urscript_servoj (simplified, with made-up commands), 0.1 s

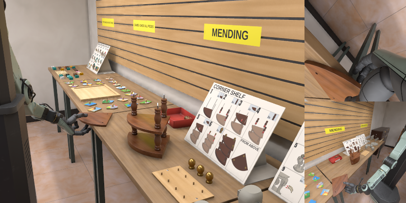R joints 4 29 36 -68 -46 -85, 716 -249 5, 54 -84 8, 5 -6 -100, 53, tips 19 24 149, 31 103 150, 8 89 150, -13 48 78. Torso joints 668. Base. Camera -855 -305 576, 94 -19 -29, -20 -98 0
servoj([0.0740, 0.5095, 0.6263, -1.1865, -0.8103, -1.4799])
rq_move(138)
set_thumb([0.019, 0.024, 0.149])
set_index([0.031, 0.103, 0.150])
set_middle([0.008, 0.089, 0.150])
set_ring([-0.013, 0.048, 0.078])
set_torso([0.668])
set_base([0.000, 0.000, 0.0000])

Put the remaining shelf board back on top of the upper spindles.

servoj([0.0735, 0.5068, 0.6282, -1.1837, -0.8117, -1.4817])
rq_move(142)
set_thumb([0.019, 0.023, 0.149])
set_index([0.031, 0.100, 0.150])
set_ring([-0.013, 0.049, 0.079])
set_base([0.000, 0.000, 0.0001])
